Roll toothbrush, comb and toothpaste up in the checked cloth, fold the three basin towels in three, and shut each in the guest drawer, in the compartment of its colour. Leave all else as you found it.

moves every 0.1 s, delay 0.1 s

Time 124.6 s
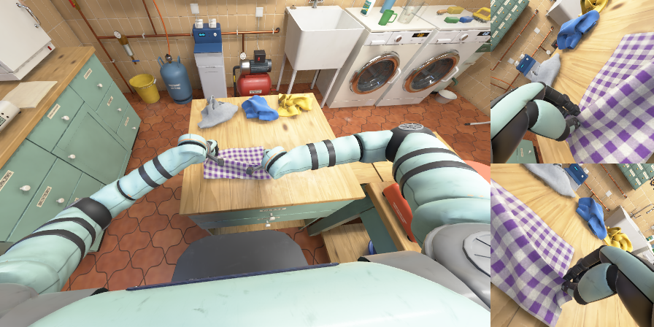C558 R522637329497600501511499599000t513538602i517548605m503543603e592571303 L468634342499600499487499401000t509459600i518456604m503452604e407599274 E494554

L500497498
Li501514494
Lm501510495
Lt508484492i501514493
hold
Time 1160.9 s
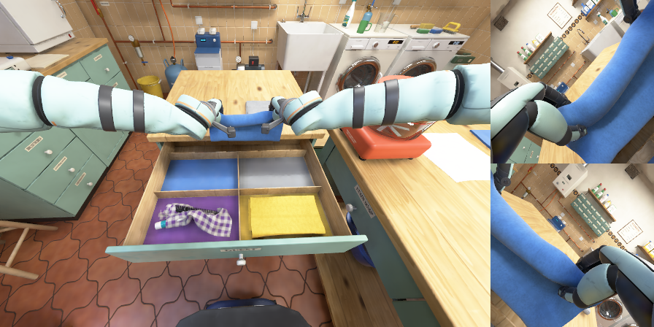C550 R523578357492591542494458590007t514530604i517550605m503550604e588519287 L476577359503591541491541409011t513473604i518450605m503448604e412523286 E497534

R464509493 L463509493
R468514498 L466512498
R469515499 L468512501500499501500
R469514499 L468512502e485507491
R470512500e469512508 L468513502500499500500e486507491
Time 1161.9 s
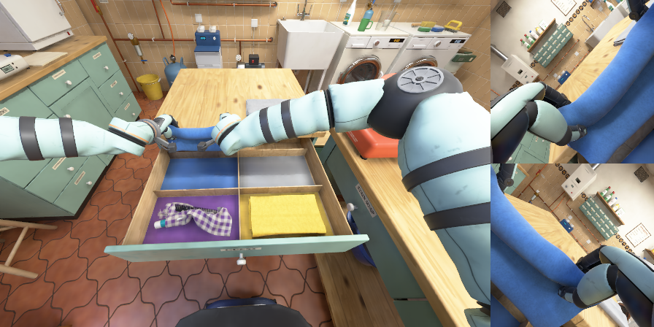C550 R485592355493591541494459591007t514530604i517550605m503550604e554529297 L438591358501592539494539408011t513473604i518450605m503448604e389529272 E497534

R483517506 L483516503
R497520506 L495520506
R504522507 L502522508
R505522507 L502521508
R503521507 L501521507
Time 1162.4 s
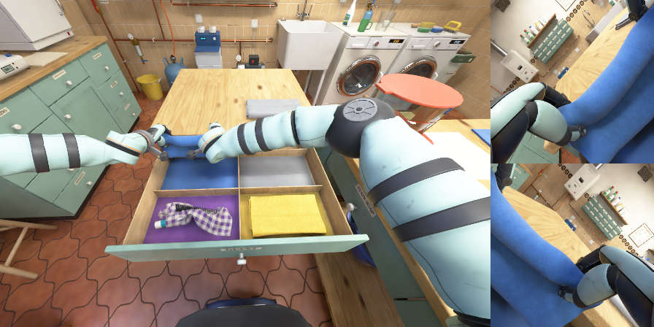C550 R477603359492591541494459591007t514530604i517550605m503550605e545540298 L430602361501592539495539408011t512473604i518450605m503448604e388536272 E497534

R502519506 L501520507
R502510503 L501512504
R502502500
Re497499499
hold
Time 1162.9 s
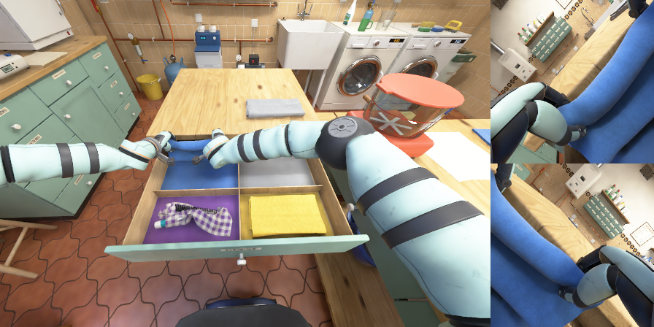C550 R478611362492591541494459591007t514530604i517550605m503550605e544546297 L431611364501592539495539408011t513473604i518450605m503448604e390543274 E497534

hold
L500498499
hold
hold
hold
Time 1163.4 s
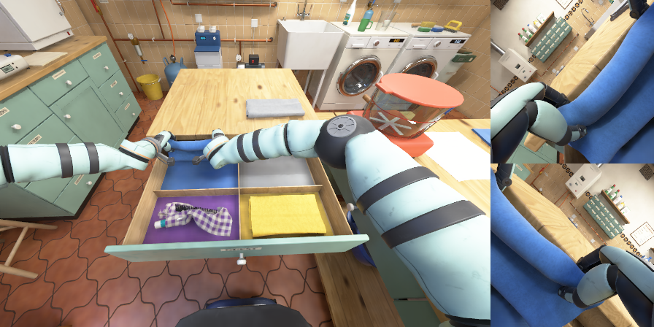C550 R478611362492591541494459591007t514530604i517550605m503550605e543546297 L430611364501592539495539408011t513473604i518450605m503448604e390543275 E497534

hold
hold
hold
hold
R501507500 L500506500
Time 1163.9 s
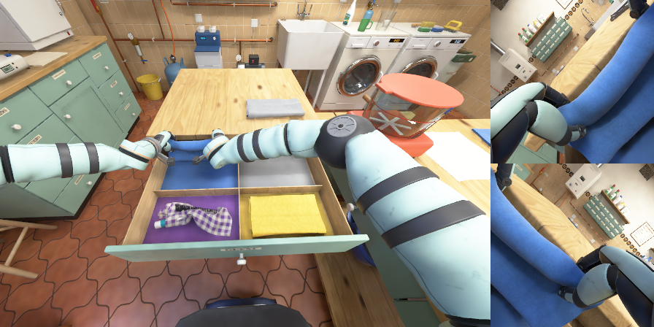C550 R478611362492591541494459591007t514530604i517550605m503550605e543546297 L430611364501592539495539408011t513473604i518450605m503448604e390543275 E497534

R500515502 L500515502
R500519502 L500518503e508513507
R500518501 L501517501
R501514495 L501514495
R501510490 L501510490
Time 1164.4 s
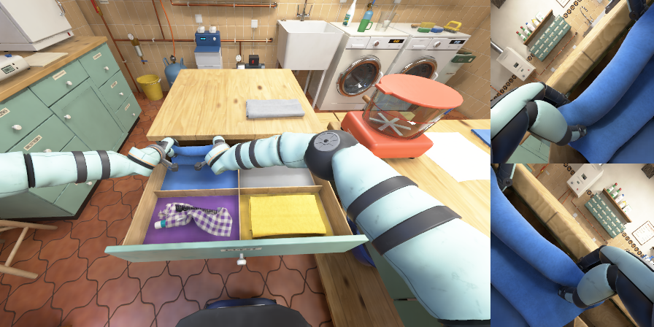C550 R477621363492591541494459591007t514530604i517550605m503550605e540553296 L430620365501592539495539408011t512473604i518450605m503448604e392549276 E497534

R501509488 L501508489
R501510487 L501509489
R502511487499500500500 L502510487499500501500
R503510486498500500500 L502511485
R502510485e499504500 L502511484499500500500
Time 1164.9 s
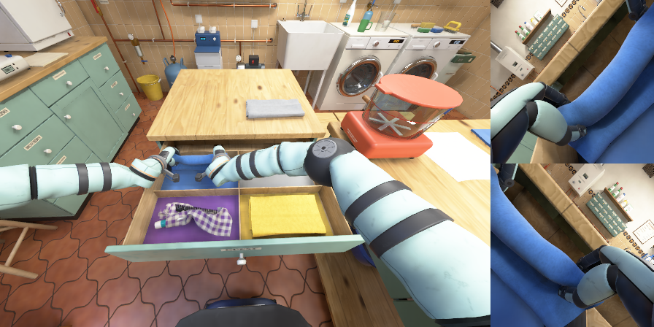C550 R477627357492591540494459591007t514530604i517550605m503550605e541557296 L431626359500592539495539408011t512473604i518450605m503448604e390553275 E497534

R501510484499500500500 L502511484
R502509485 L501509485499500500500e499505499
R502508487498500500500 L501508486498500500500
R502509488 L502509486
R502509489499500500500 L502508487499500500500
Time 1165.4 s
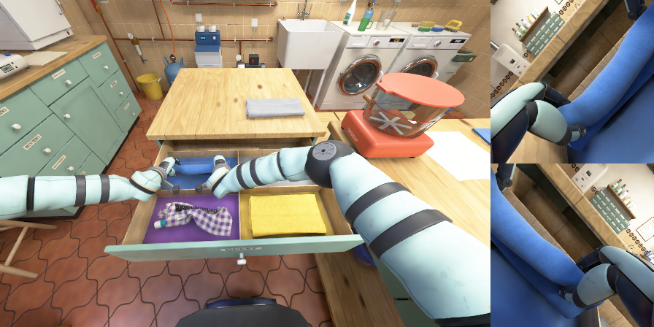C550 R478633349492592538494462592007t514530604i517550605m503550605e542558296 L431632351501593537495537407011t512473604i518450605m503448604e388556272 E497534

R502505493 L502504491
hold
hold
R501498499
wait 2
R502498499
R503498499 L502498500
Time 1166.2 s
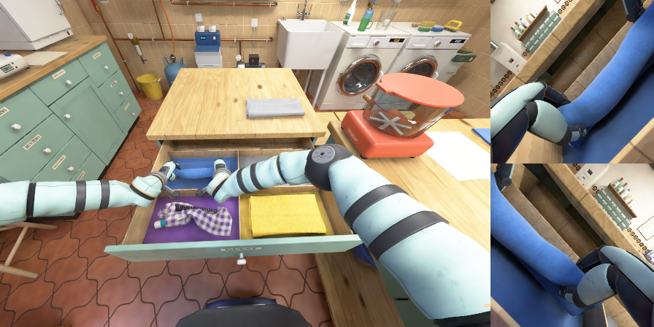C550 R478635347492592537494462592007t514530604i517550605m503550605e542560296 L431635348501593536495536407011t512473604i518450605m503448604e387558271 E497534

hold
hold
hold
R501497498t500507498i500495499 L501497498499500501500
R501496497499500500500m500499500 L501495498
R501495497t500503499i500498499m500501500 L500494498499500500500t501493498i500504499m500500501
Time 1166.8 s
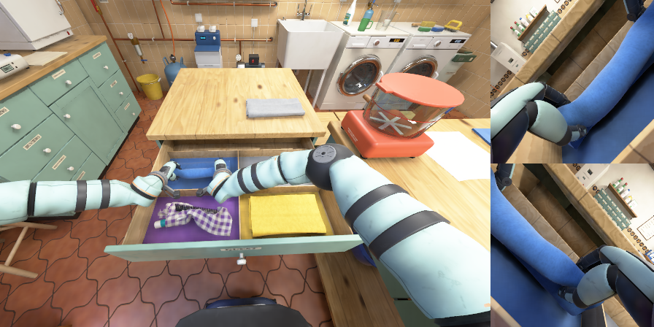C550 R478635346492592537494462592007t514530604i517550605m503550605e543560296 L432634348501594535495535407011t512473604i518450605m503448604e387557271 E497534

R500495497499500499500t499499500i500501500m500503500 L500495498t501499500i500499500m500498501
R501496498499500499500t499490500i500509500m500509500 L500496498499500500500t500509500i500490500m500492501
R501496498499500500500t499495501i500504501m500503501 L500496498t500503500i500496500m500497500
R501495498499500500500t499490500i500509500m500507500 L501495498499500500500t500508500i500491500m500493500
R501494497498500500500t500496500i500503500m500502500 L501494497498500500500t500503500i500497500m500499500
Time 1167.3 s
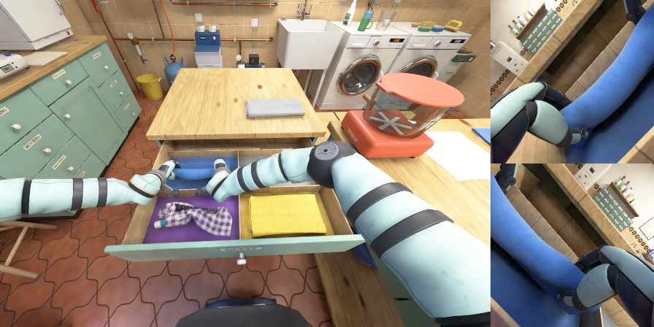C550 R478634345493593535494464593019t513524604i517556605m503556605e543559296 L431633347501594534495534406022t513478604i518443605m503443605e387555271 E497534

R501490494497500500500t500492500i500507500m500508500 L501490494497500500500t500507500i500493500m500493500
R502486490496500500500t500499500i500501500m500502500e502487502 L502486491496500501500t500502500i500499500m500499500
R501484489496500500500t500494500i500506500m500506500 L501484489496500501500t500506500i500494500m500493500
R501483490496500499500t500498500i500502500m500502500 L500483489496500500500t500502500i500499500m500498500
R501482490496500499500t500493500i500507500m500507500 L501482490496500500500t500507500i500493500m500493500e498482498
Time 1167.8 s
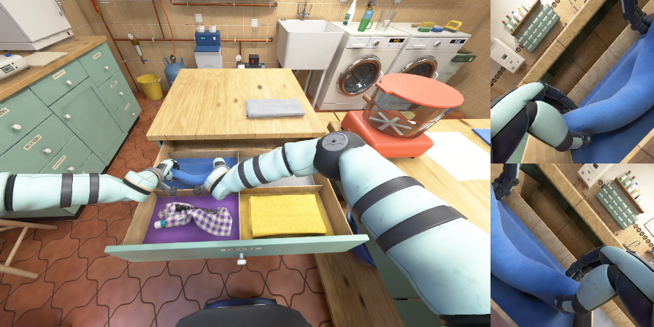C550 R478628342493595530494470595031t512517604i518561605m503562605e545553297 L431628344500596528495528404033t512483605i518438605m503438605e385550270 E497534

R501480490497500500500t500498500i500502500m500502500 L501480491497500500500t500502500i500499500m500499500e499482498
R501479490498500500500t500493500i500507500m500506500 L501479491498500500500t500506500i500494500m500494500
R501477491498500499500 L502478492498500500500
R503473495i500504500m500504500 L503474495
R504469498e506478500 L505470498
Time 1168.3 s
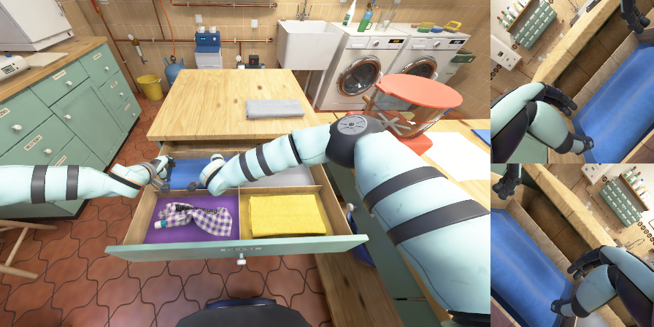C550 R478618337494597525493475597046t512510604i518569605m503569605e547545298 L431618339500597523495523403046t512490605i518431605m503431605e383541267 E497534

R505467500e507477500 L506468501
R505469501e507481499 L505470502
R503480501 L503481501
hold
hold
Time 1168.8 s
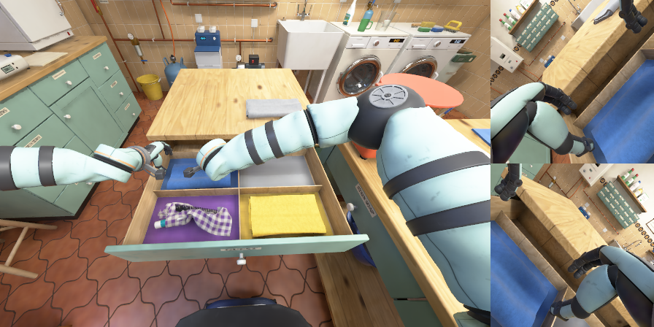C550 R480603337494597524493475597050t512508604i518570605m503570605e551534298 L433604340500597523495523403049t512492605i518430605m503429605e382532265 E497534

hold
hold
hold
B504500500
R501498499 B513499499
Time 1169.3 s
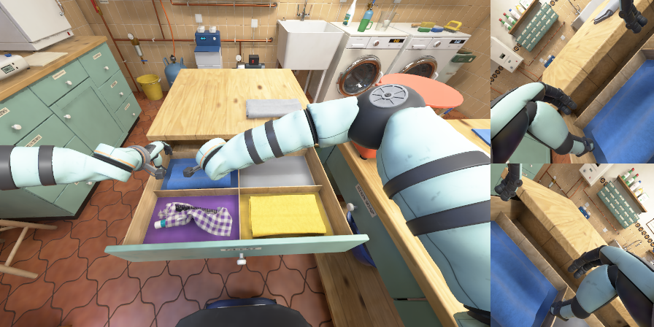C550 R480603337495597524493475597050t512508604i518570605m503570605e551534298 L433604340500597523495523403049t512491605i518430605m503429605e382532265 E497534

B520498498
L502501503499500501500 B520499498
B511499499
hold
hold
